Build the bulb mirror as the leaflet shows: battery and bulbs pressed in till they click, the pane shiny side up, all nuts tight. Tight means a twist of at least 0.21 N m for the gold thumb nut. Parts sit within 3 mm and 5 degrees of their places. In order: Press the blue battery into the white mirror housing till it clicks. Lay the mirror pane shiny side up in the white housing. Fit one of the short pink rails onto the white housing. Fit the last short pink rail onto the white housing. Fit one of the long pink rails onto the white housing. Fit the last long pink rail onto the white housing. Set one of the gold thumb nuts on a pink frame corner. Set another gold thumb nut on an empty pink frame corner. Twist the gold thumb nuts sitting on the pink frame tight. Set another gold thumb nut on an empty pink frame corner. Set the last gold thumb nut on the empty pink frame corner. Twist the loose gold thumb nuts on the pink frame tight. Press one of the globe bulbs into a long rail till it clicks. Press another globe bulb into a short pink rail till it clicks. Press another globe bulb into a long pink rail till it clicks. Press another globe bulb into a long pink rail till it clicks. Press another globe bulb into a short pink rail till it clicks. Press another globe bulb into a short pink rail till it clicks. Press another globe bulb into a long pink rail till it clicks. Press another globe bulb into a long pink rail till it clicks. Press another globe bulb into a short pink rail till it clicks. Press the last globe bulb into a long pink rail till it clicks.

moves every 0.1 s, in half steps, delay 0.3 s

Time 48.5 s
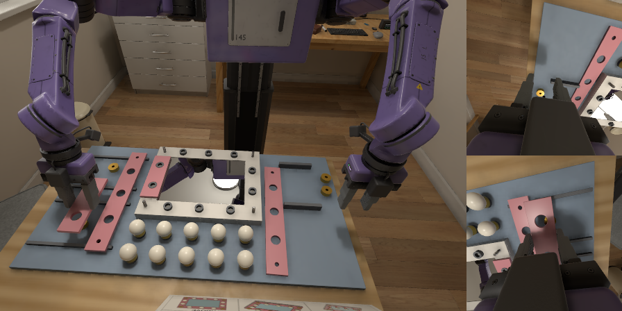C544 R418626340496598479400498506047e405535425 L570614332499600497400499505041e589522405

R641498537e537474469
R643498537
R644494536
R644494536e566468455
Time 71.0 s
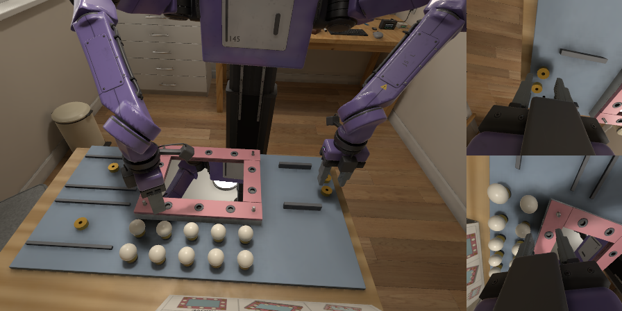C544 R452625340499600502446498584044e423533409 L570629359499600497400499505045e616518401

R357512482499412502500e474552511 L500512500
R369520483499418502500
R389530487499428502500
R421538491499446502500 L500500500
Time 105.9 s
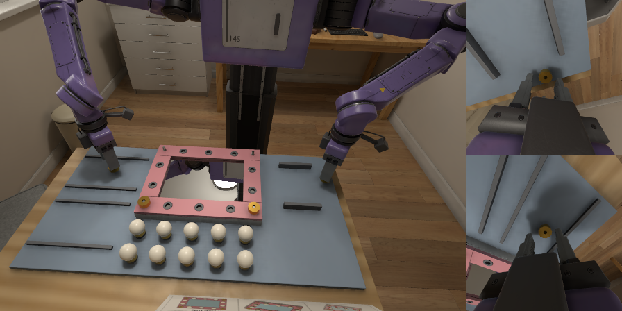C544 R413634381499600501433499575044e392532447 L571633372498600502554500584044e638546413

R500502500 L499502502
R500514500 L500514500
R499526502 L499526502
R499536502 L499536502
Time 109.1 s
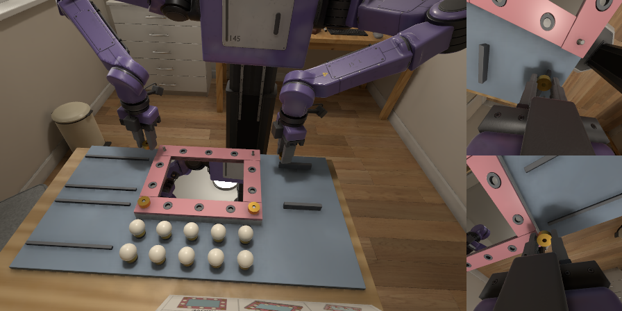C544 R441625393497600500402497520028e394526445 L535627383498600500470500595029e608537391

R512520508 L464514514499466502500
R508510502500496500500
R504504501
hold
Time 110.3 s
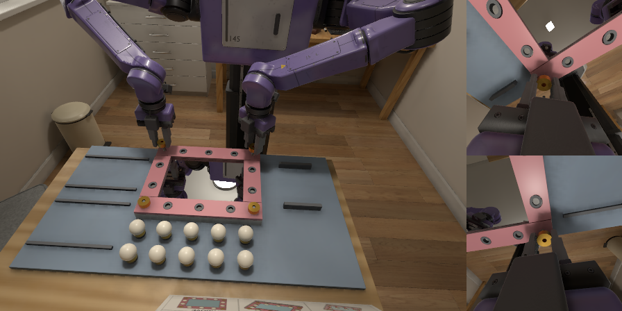C544 R448628396498600500400498505028e396527441 L518627389497600498432499574029e594535387

R500510500 L498510499
hold
hold
hold
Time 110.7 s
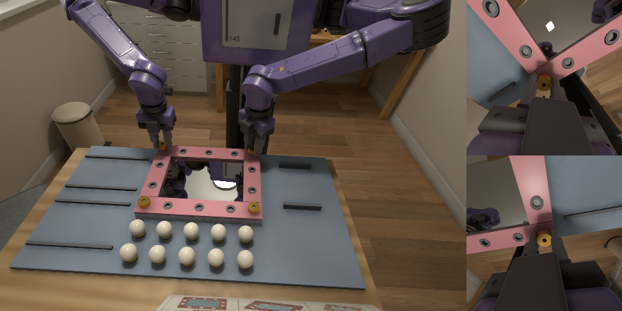C544 R448631396498600500400498505028e396528439 L518629389497600498433500574029e593536386

R500506500 L502504501
R500512500500506500500 L502508501500508500500
R500512500500530500500 L501510502500548500500e507520498
R500508500500558500500 L502506501500596500500e509528499
R498504499500580500500 L502502501500634500500e517532499
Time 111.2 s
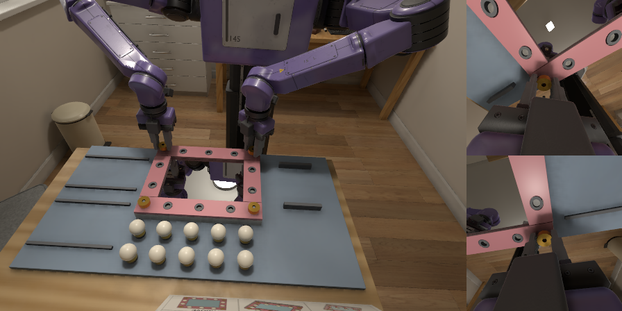C544 R448631396498600500400498505028e397528439 L518630389497600498433499574029e593536386

R498504499500592500500 L501502502501652498500e517536499
R498504499500596500500e506490495 L501502502501658498500
R498504499500598500500 L501502502501660498500
R498504499500596500500 L501502502501660498500e516534501
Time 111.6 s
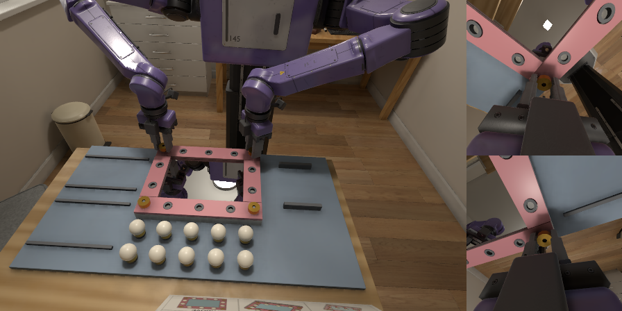C544 R449632396498600501406498535027e398526437 L518631390497600500476500597029e595541386

R498504499500596500500 L501502502501658498500
R498504499500596500500e511488491 L502502501501658498500e514534502
R498504499500598500500 L502502501501658498500
R498504499500598500500e511486491 L502502501501660498500e511534504
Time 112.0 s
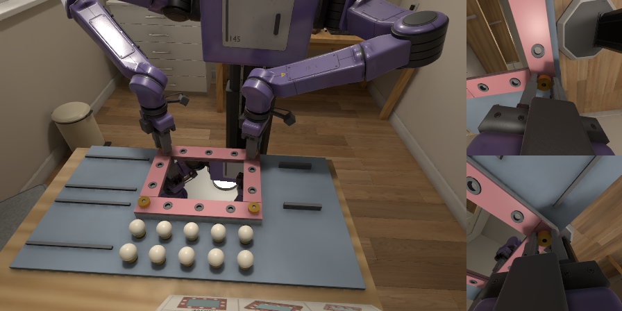C544 R450632396499600502437498577027e399524437 L517631391498600502560500580029e597546386

R500504500500594500500 L502502501501656498500
R500504500500582500500e511488493 L501502502501636498500e510528503
R500504500500566500500 L501502502501606498500
R500504500500542500500 L501502502501566498500
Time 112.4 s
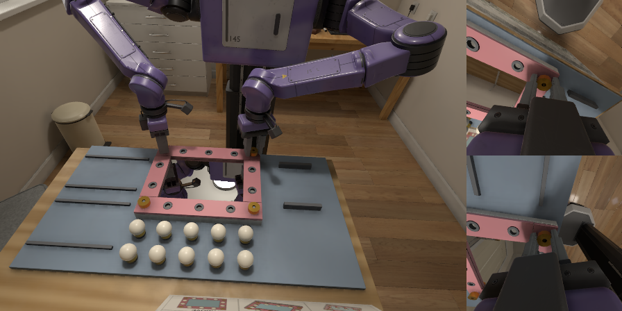C544 R451632396500600502484498599027e401521435 L517631392500600502600499506029e598551387

R500504500500522500515 L501502502501534498515
R500504500500508500509 L501502502500512500507
hold
L500500500500500500500
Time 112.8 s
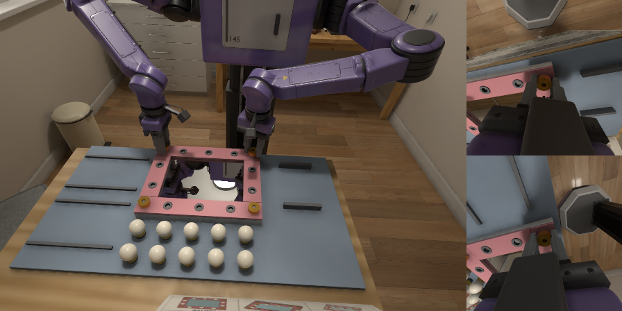C544 R451632395500600502519498598027e403520435 L518631392502600502587499451029e599553387

R500500500500492500500 L500498500500492500500
R500498500500450500500e489510507 L500498500500456500500e496494499
R500496500500402500500 L501498498500412500500
R500496500500364500500e479526514 L500498500500376500500e492480500
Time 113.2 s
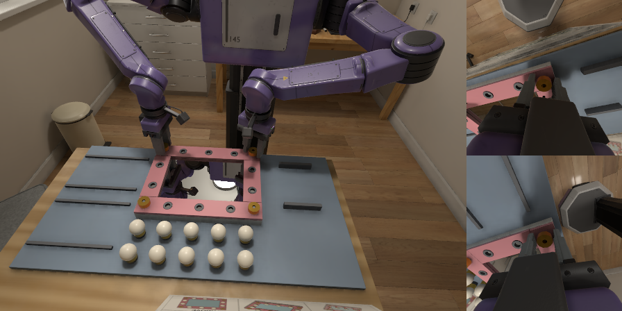C544 R451633395500600502521498598036e403520434 L518631392502600502586499448036e599553387

R500498500500348500500 L500498500500360500500
R500500500500342500500e479534513 L500500500500356500500e490476497
R500500500500340500500 L500500500500354500500
R500500500500340500500e481530513 L500502500500354500500e490476499
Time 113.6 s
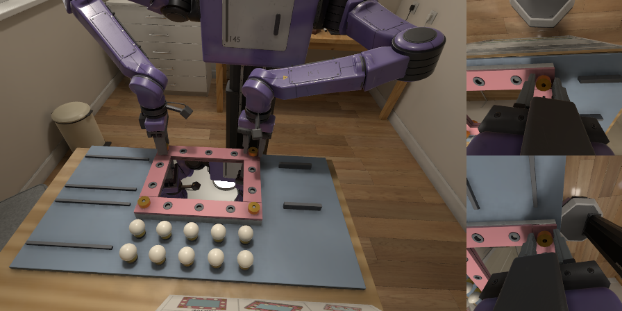C544 R450632396499600502470498595036e400523436 L518631392501600502600499492036e598550387

R500500500500340500500 L500500500500354500500
R499500502500340500500e486526512 L500500500500356500500e490476499
R500500500500340500500 L501498498500356500500
R500500500500340500500e488524511 L500500500500356500500e490474499
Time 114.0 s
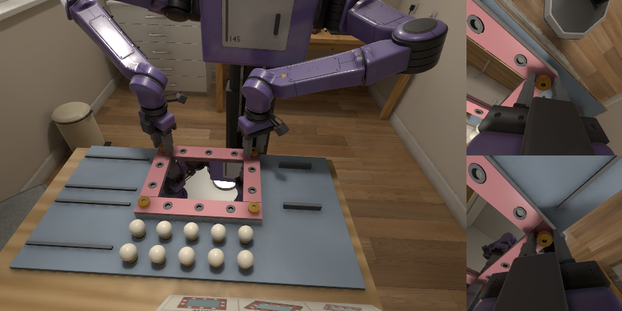C544 R449632396498600501407498538036e397527438 L517631391499600502575499566036e597546386

R500500500500340500500 L500500500500354500500
R500500500500340500500e489522509 L499500502500354500500e487472500
R500500500500340500500 L500500500500354500500
R500500500500342500500e491520508 L502500501500356500500e487470502
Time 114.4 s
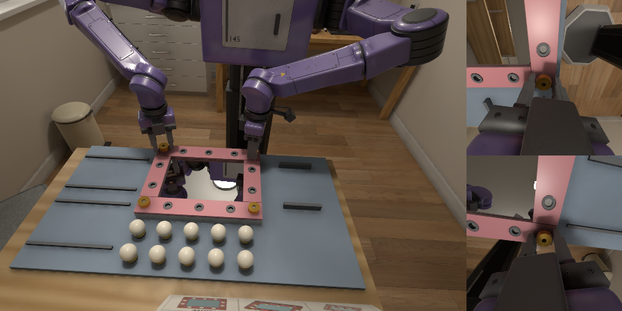C544 R447632395498600499412498452036e395531440 L518631390498600500504500600036e595541386

R500500500500342500500 L502500501500356500500
R500500500499340502500e494518506 L502500501499356502500e486468504
R500500500500340500500 L500498500499354502500
R500500500500340500500 L500498500499354502500e484466505
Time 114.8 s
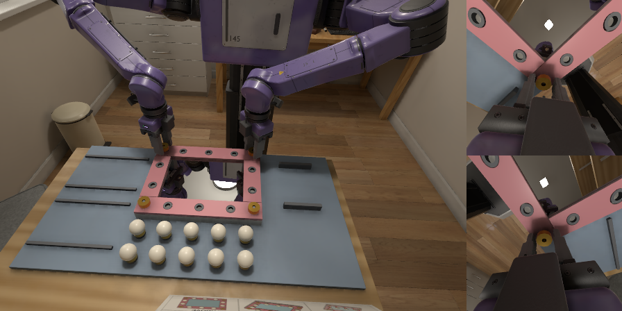C544 R448632393500600498482498402036e394534441 L519631390498600498431500572036e592536386

R500500500500340500500 L500498500500354500500
R499500502500340500500e493516508 L501500498500356500500e479466506
R500500500500342500500 L501500498500356500500
R500500500500350500500 L500500500500364500500
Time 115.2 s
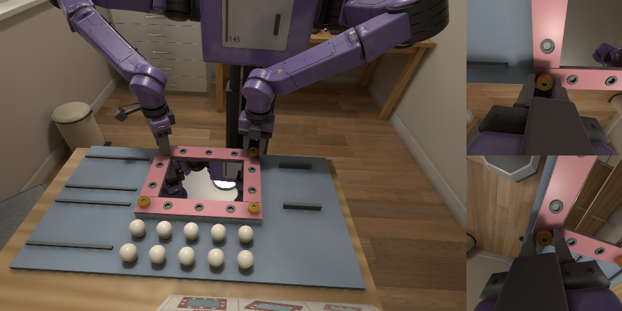C544 R449632392501600499564498424036e393536441 L520631390499600497400499500036e589530387

R501498498500360500500 L499500504502374501500e440428526
R500498500500362500500e496514507 L498500508502376501500e373376566
R500500500500356500500 L501500504500370500500e323356607
R499500502501374498500 L501498496498386499500
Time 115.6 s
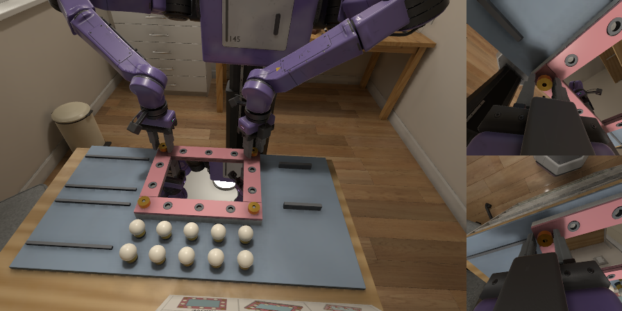C544 R451632392502600500600498499036e393538442 L520631391502600497429499429036e583523389

R499500504499416498500 L504498493496422499500
hold
hold
hold
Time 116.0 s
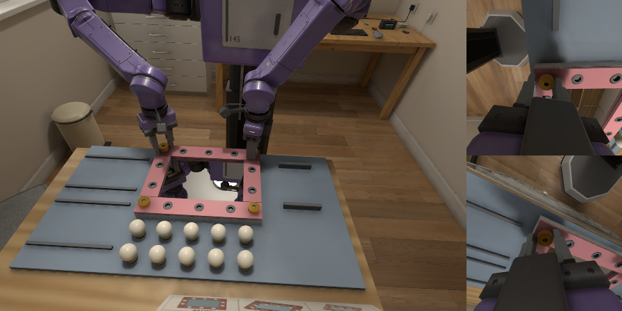C544 R451632394501600502574498567036e392540443 L519631393503600500488500401036e559504403

hold
hold
hold
hold
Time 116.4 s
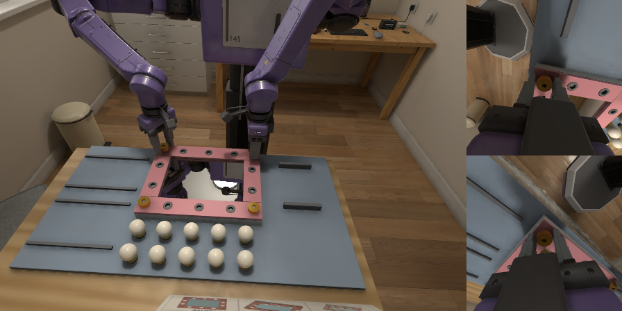C544 R452632394502600501567498575036e392540444 L520631392503600499498499400036e557503405

L500500500
hold
hold
hold
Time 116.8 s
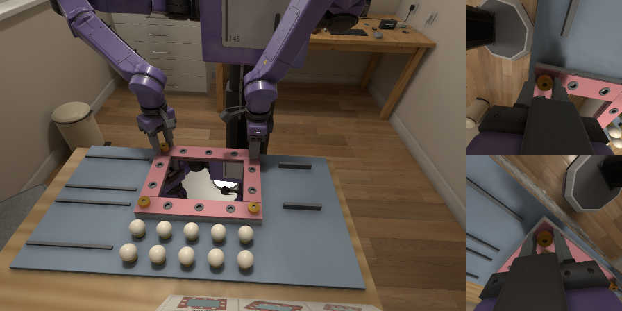C544 R451632394502600501567498574036e392540444 L520631392503600499498499400036e557503405

hold
hold
R500500500500500500484 L502500501500500500484
hold
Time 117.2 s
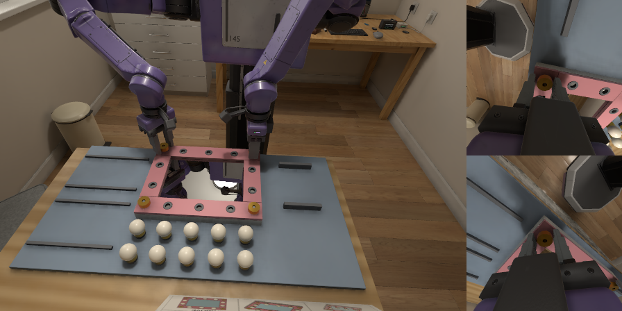C544 R451632394502600501567498574036e392540444 L519631392503600499498499400036e557503405

hold
hold
R499500502499508502500 L499500502500506500500e494498505
R499500502500548500500 L499500502500540500500e500500500
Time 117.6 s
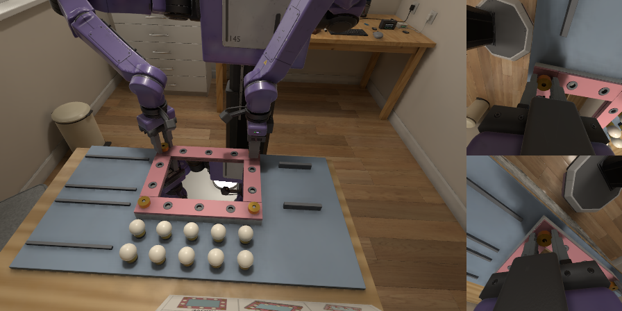C544 R451632394502600501567498574029e392540444 L519631392503600499498499400028e557503405

R499500502500594500500 L499500502500580500500
R500500500500632500500 L499500502500614500500
R500500500502648501500e504490493 L499500502502628501500
R500500500500652500500 L501500502502632501500
R498500499500652500500 L501500502500634500500e559534457
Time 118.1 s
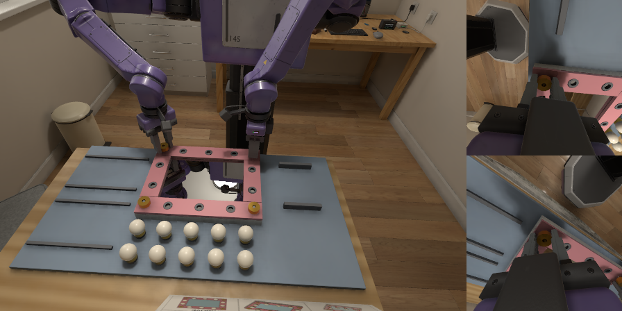C544 R451632394502600501585498552029e392539443 L520631391502600498474499403027e558503404

R498500499500654500500 L501500502500634500500
R498500499500654500500e504488493 L501500502501634498500e558540459
R498500499500654500500 L501500502501634498500
R498500499500654500500 L501500502501632498500e554546466
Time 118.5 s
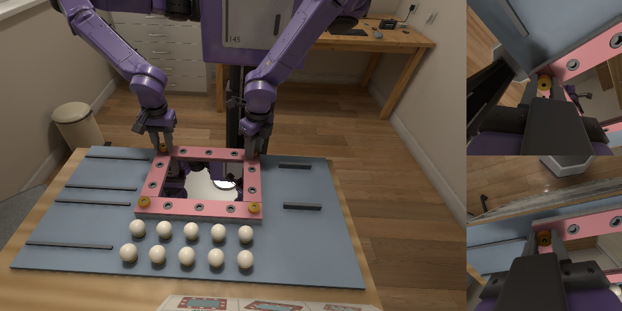C544 R450632392502600499596498472029e393537442 L520631390501600497416499445027e567508398

R498500499500654500500 L501500502501634498500
R498500501500654500500e506488495 L501500502502634499500
R498500501500654500500 L501500504502634499500
R498500501500654500500e506488495 L501500504501632498500e539546481
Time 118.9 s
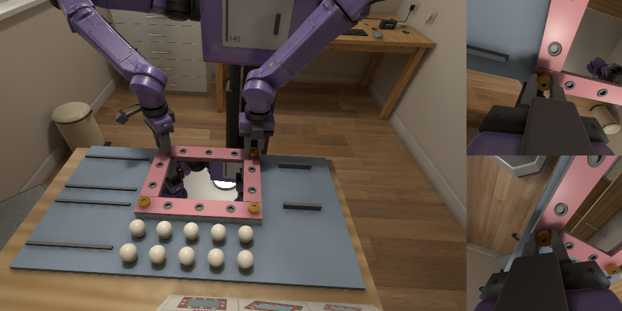C544 R449632392501600498542498409029e394535441 L519631390499600497401499516027e575514393

R498500501500654500500 L501500502501632498500
R498500501500654500500e509486492 L501500502501634498500
R498500501500654500500 L501500502501634498500
R498500501500654500500e509484492 L503500503500634500500e531540488
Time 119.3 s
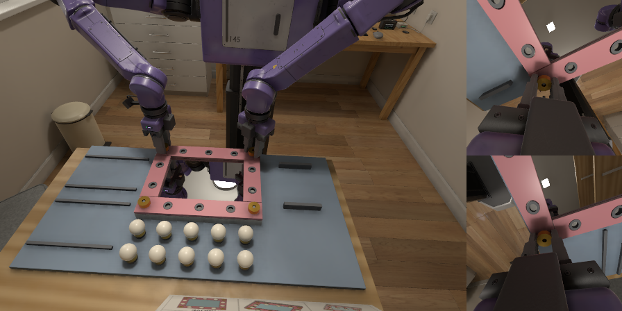C544 R448632393499600498459498409029e394532440 L518631389497600498437499578027e582521390

R498500501500654500500 L503500503500634500500
R498500501500654500500e509482490 L503500503500634500500e530540492
R498500501500654500500 L501500502501634498500
R498500501500654500500e511482491 L502500501501634498500e523540492
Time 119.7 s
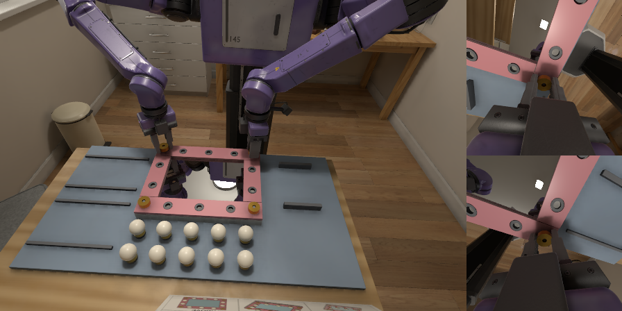C544 R448632395498600499404498471029e396529439 L517631390497600501506499600027e587527388

R498500501500654500500 L502500501500634500500
R498500501500654500500e514478490 L502500501500632500500e522538496
R498500501500654500500 L502500501500632500500
R498500501500650500500e516476490 L502500501500628500500e518532497
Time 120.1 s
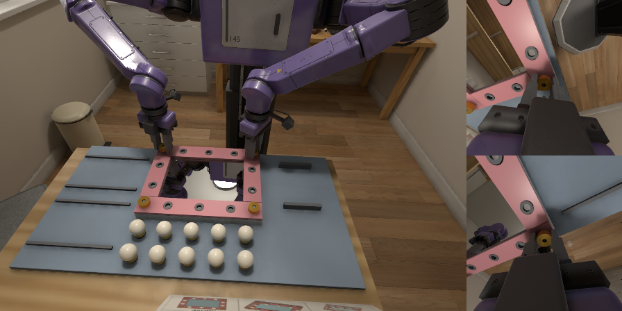C544 R449632396498600501415498553029e398526437 L517631391499600503572499570027e590533387

R498500501500630500500 L502500501500612500500
R498500501500604500500 L502500501500590500500
R498500501500566500500 L502498501500556500500
R498500501500534500514 L502498501500530500515
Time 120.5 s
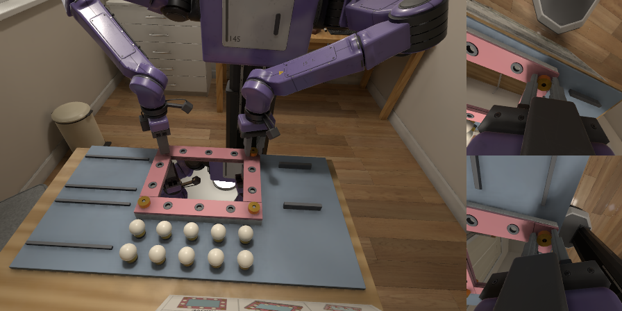C544 R451632396500600502483498599029e401522435 L517631392501600503600499504027e593538386

R498500501500512500507 L500498500500510500509
hold
hold
hold
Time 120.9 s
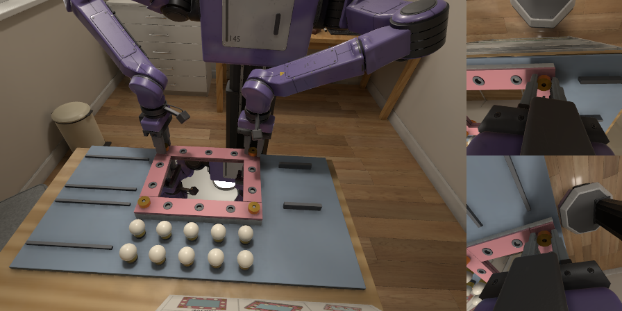C544 R451632395501600502520498598041e402520435 L518631392501600503596499472027e594539386

hold
R500500500500492500500e495506503 L500500500500492500500
R500500500500450500500e489514507 L502500501500460500500e498496499
R500500500500402500500e484524510 L502500501500420500500
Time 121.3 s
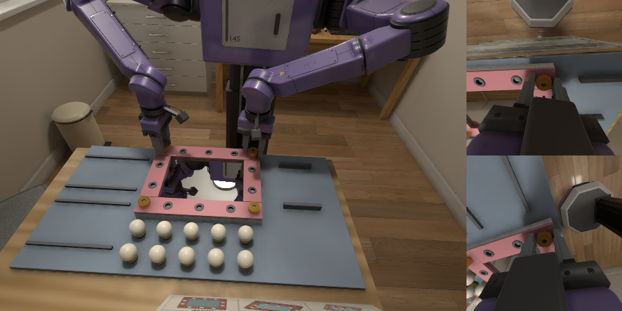C544 R451632395501600502521498598036e402520435 L518631392501600503596499472036e594539386

R500500500500364500500e481528513 L501500502500388500500
R502500501500348500500 L499500502500374500500
R502498501500342500500e481528513 L499500502500370500500e480470502
R500498500500340500500 L500500500500370500500
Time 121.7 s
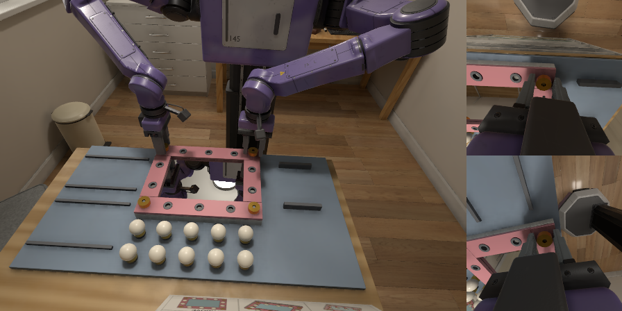C544 R450632396500600502491498600036e400523436 L518631392501600503600499496036e593537386

R500500500500340500500e484528512 L500500500500370500500e480470504
R500500500500340500500 L500502500500370500500
R500500500500340500500e486526510 L500500500500370500500e479470506
R500500500500340500500 L500500500500370500500
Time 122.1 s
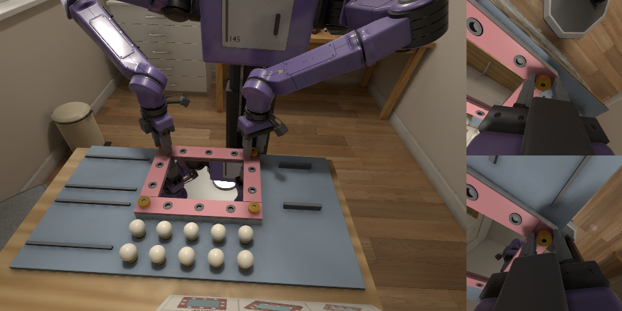C544 R449632396498600501418498557036e397527438 L517631391499600502578500563036e590532387

R499500502500340500500e489524509 L500500500500370500500e479468508
R500500500500340500500 L501500498500370500500
R500500500500340500500e491522510 L502500499502370501500e474466511
R500500500500340500500 L500498500500370500500e471464512
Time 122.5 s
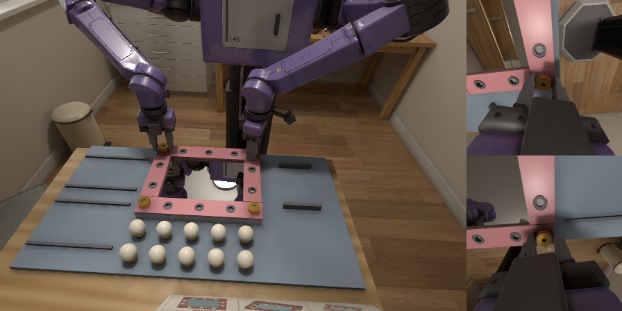C544 R447632395498600500404498472036e396530439 L517631390497600501517500599036e586527388

R500500500500340500500 L502498501500368500500
R500500500500340500500 L499498502500370500500
R500500500500340500500e494516506 L502500501500370500500e465460519
R500500500500342500500 L500500500500370500500
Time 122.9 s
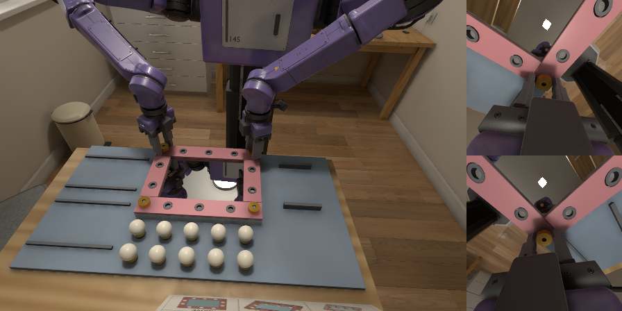C544 R447632393499600498461498408036e394534441 L518631390497600499447499585036e582521390

R500500500498342499500 L500500500500370500500e460464521
R500500500498340499500 L500498500500370500500
R500502500500340500500e494516506 L500498500500370500500e456462526
R500500500500340500500 L500498500500370500500
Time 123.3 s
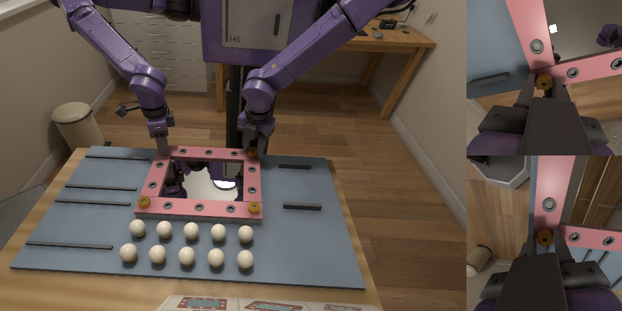C544 R448632392501600499546498411036e393536441 L519631390499600497404500529036e575514393

R500500500500340500500 L500500500499368502500e452466533
R500498500500340500500 L501500498499370502500
R500500500500340500500 L500500500500370500500
R500498500500348500500 L500498500500376500500e451474537
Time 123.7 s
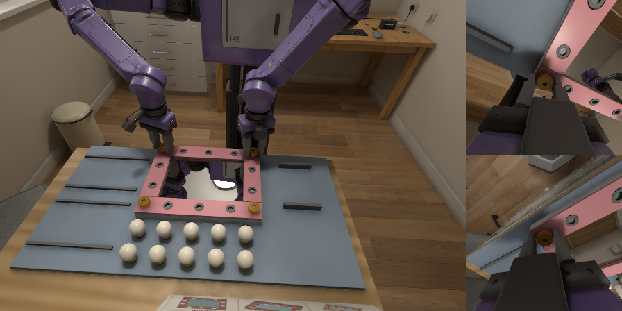C544 R450633392502600500598498480036e392538442 L520631391501600497409500458036e567508398

R500500500500390500500 L500498500500410500500
R500500500500438500500
L501500498500482500500
hold
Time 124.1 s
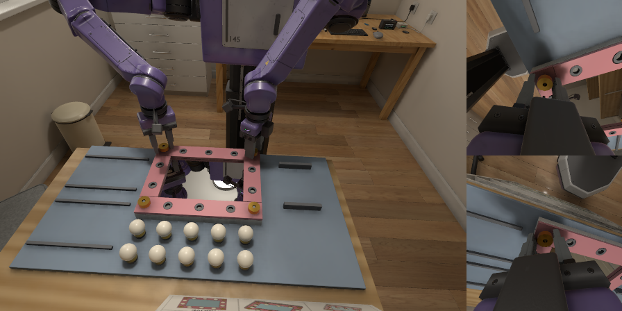C544 R451632394501600501579498562036e392539443 L520631392502600498459499409036e559504403

hold
hold
hold
hold
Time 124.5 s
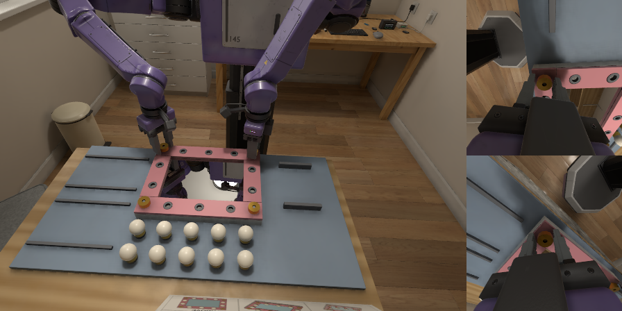C544 R451632394501600501567498574036e392539443 L520631392503600499473499404036e559504404

L502500501
hold
hold
R500500500500500500484 L502500501500500500484
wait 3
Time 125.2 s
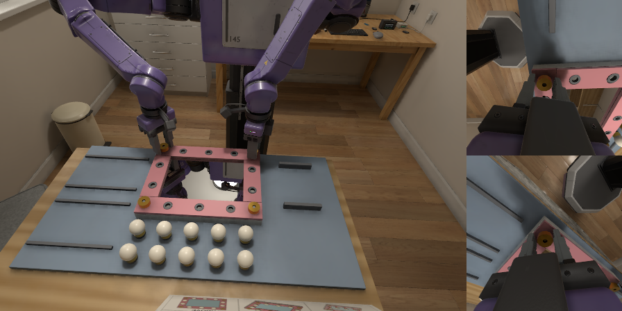C544 R451632394501600502567498574036e392539443 L520631392503600499472499404032e559504404

R500500500500526500500 L502500501500520500492
R500500500500570500500e497500503 L502500501500556500500
R500500500500614500500 L502500501500590500500
R500500500500640500500 L502500501500610500500e548524465
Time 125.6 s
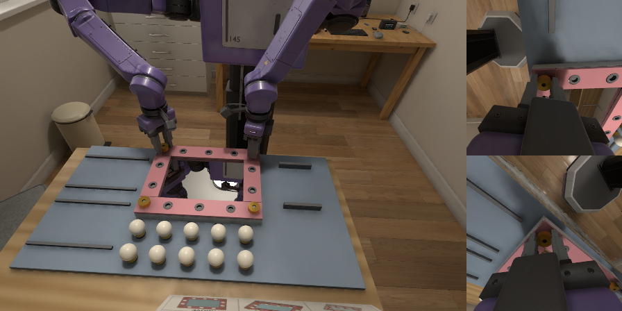C544 R451632394501600502568498573029e392539443 L520631391502600498471499404027e559504404

R501500498500650500500 L502500501500618500500
R501500498500654500500e503492497 L504500501500620500500e555534463
R499500498500654500500 L503500503500620500500
R498500499499656502500 L503500503500620500500e552538468
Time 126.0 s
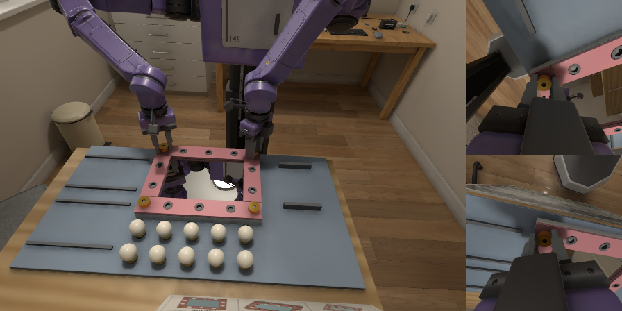C544 R451633393502600501599498514029e392538442 L520631391501600497427499432027e565507399

R498500499499654502500 L503500503500620500500
R498500499499654502500e504488495 L503500503500620500500e548540473
R496500499499654502500 L505500504501620498500
R496500499499656502500 L505502504501620498500e541542477
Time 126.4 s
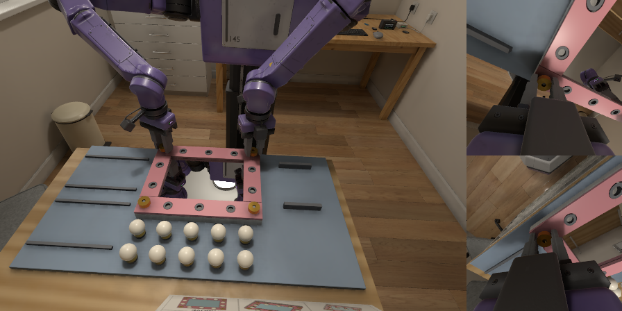C544 R450633392502600499576498435029e393536442 L519631390499600497400499491027e573512394

R496500499499654502500e506486494 L506502502501620498500
R496500501499654502500 L506502502501620498500
R496500501499654502500e506486494 L506502502501620498500
R496500501501654502500 L506502502501620498500e529538486
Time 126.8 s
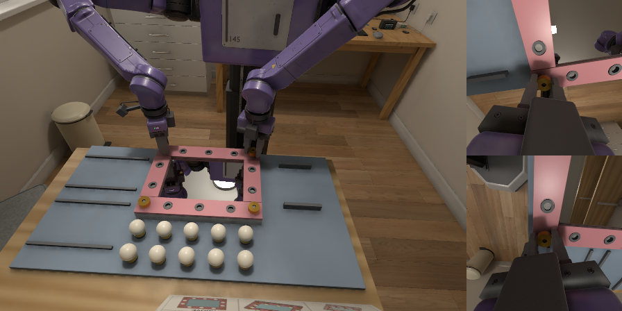C544 R448633393501600498500498400029e394534441 L518631389497600498416499553027e579518391

R496500501502654501500 L506502502501620498500
R498500501502654501500e509482492 L506502502501620498500e531538488
R497500503502656501500 L506502502501620498500
R497500503502656501500e509482492 L508502502501620498500e528536492
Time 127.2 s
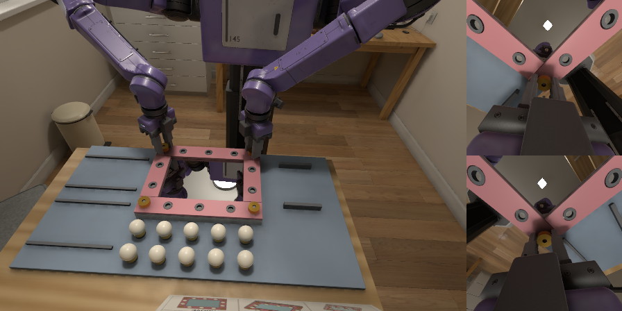C544 R448633394499600498425498434029e395532440 L518631390497600500466499594027e584524389

R497500503500654500500 L506502502501620498500e523534492
R497500503500654500500 L506502500499620498500
R499500504500654500500e511478491 L506502500498620499500e520532496
R499500504500654500500 L506502500498620499500
